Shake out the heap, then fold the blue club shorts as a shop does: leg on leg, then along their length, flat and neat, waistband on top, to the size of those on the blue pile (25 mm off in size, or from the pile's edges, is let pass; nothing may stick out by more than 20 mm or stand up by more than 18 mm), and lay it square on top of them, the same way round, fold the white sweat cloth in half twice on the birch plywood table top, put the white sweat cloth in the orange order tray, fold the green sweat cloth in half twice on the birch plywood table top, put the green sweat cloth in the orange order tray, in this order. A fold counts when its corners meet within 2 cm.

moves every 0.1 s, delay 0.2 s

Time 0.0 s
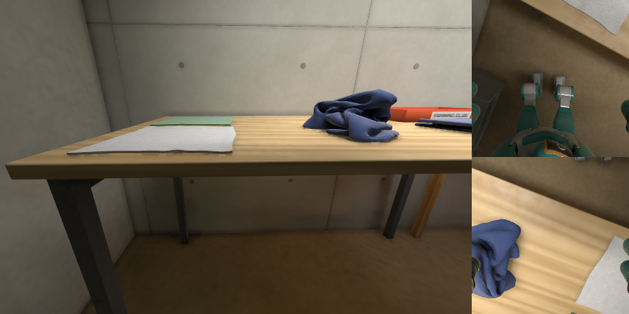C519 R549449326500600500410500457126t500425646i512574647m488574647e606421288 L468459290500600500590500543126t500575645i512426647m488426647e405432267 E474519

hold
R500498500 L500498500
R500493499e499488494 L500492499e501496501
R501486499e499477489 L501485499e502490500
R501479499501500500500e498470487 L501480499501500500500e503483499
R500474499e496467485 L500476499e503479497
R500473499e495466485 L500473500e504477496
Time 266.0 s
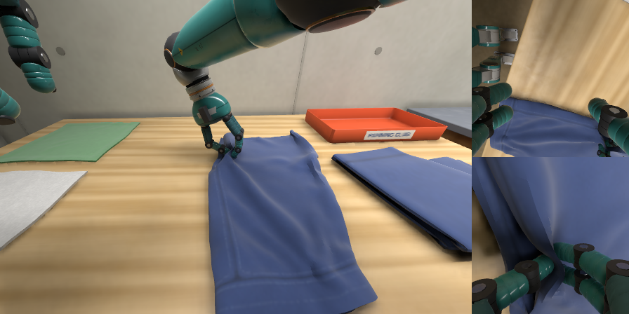C532 R498554349538592494591462485000t500495642i512509645m488510645e518483293 L461503285500600500461500592069t500544646i512457647m488458646e403428242 E480532

R500500500
R500501501e511500508
R501502501501500503500e533498522
R503503499501500505500e545496527
R504501499501500506500
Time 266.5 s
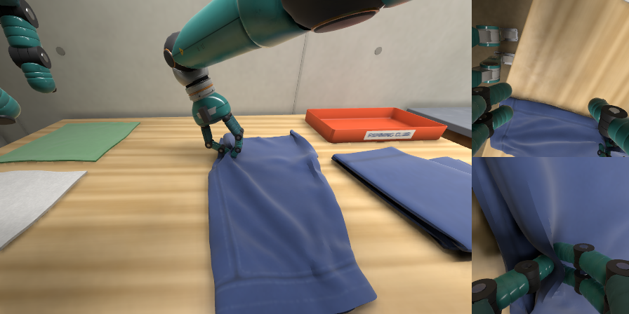C532 R497555348536593495592464485000t500495642i512509645m488510645e523483297 L460503284500600500461500592069t500544646i512457647m488458646e401428241 E480532

R503504497500500506500
R502502499501500506500
R502502500501500505500
hold
R500500500499501501500
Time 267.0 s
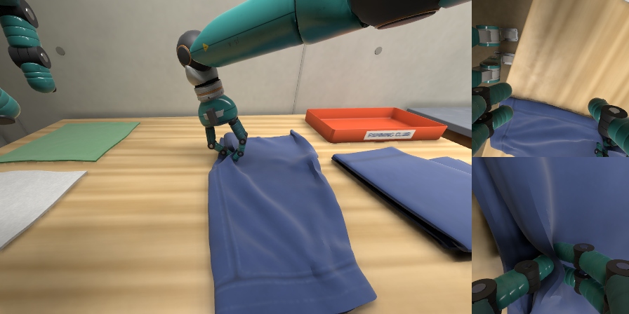C532 R498556348527596497595473485000t500495642i512509645m488510645e539482304 L460503284500600500461500592069t500544646i512457647m488458646e401428241 E480532

hold
R500500500500500500500
hold
hold
hold
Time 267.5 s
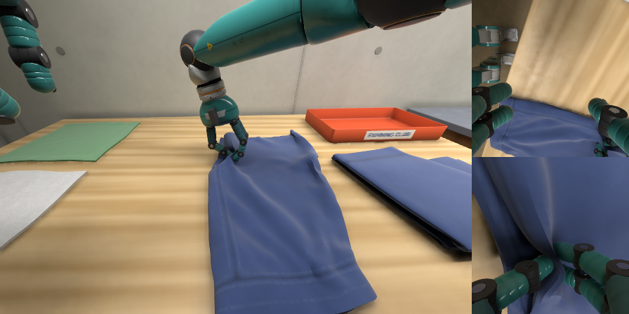C532 R498556348526596496595473485000t500495642i512509645m488510645e539482304 L460503284500600500461500592069t500544646i512457647m488458646e401428241 E480532

hold
Rt500514492i500487494m500487494
Rt500496500i500502499m500502499
Rt500481503i500514501m500514501
Rt500478504i500517502m500516502
Rt500482503i500515502m500514502
Rt500493501i500507501m500506501
Ri500502500
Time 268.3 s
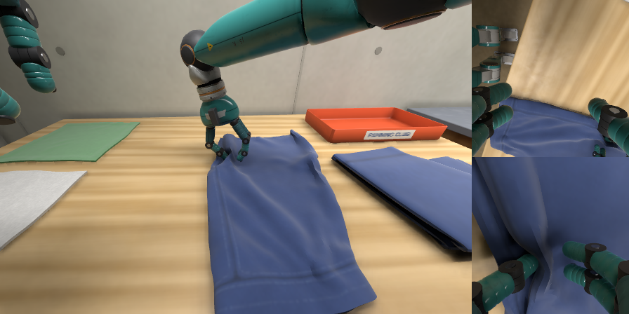C532 R498556348526596496595473485032t500475646i512524646m488524647e539482304 L460503284500600500461500592069t500544646i512457647m488458646e401428241 E480532

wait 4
R493494497t500495500i500505500m500505500
R487487495500500501500
R493478492501502505500
R505472489502504509500
R517467486502506511500
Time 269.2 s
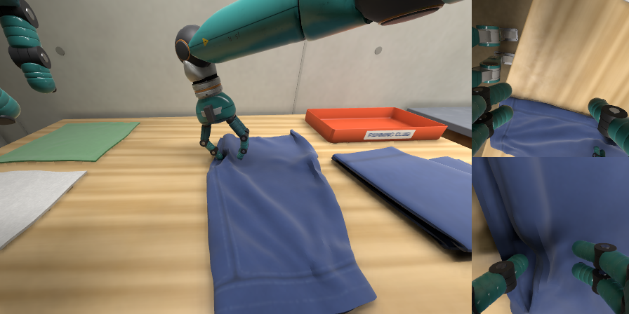C531 R495555347525597496595475483043t500469646i512529646m488529647e541482305 L459506285500600500462500592069t500544646i512457647m488458646e400431242 E480532

R524465482502507512500
R528466481502508511500
R529469480501510510500
R528474482501513507500
R526477483500516503500
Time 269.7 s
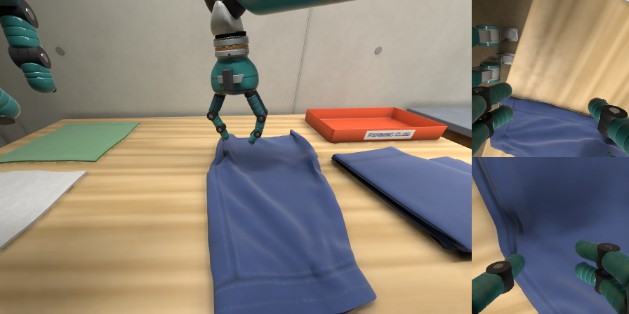C531 R505537338505600500596495471045t500468646i512530646m488530647e574473309 L459506285500600500462500592069t500544646i512457647m488458646e400431242 E480532

R525479483499517501500e529484493
R525480484499518500500
R525481485499518500500
R525483485499518500500
R526484486499517499500
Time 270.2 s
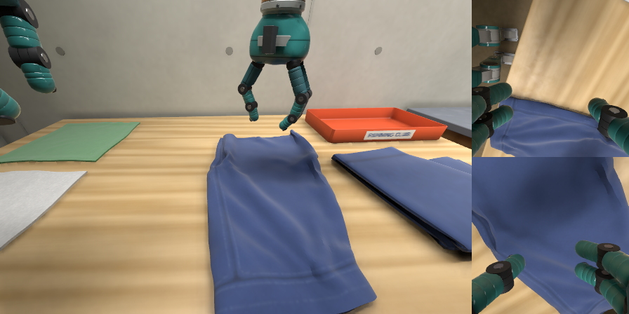C532 R517521328500600501583501444045t500468646i512530646m488530647e590461305 L458501284500600500461500592069t500544646i512457647m488458646e400427240 E480532

R526485485499517499500
R526488486500518500500
R526490486500518500500
R524492488499516500500
R521495490499514500500
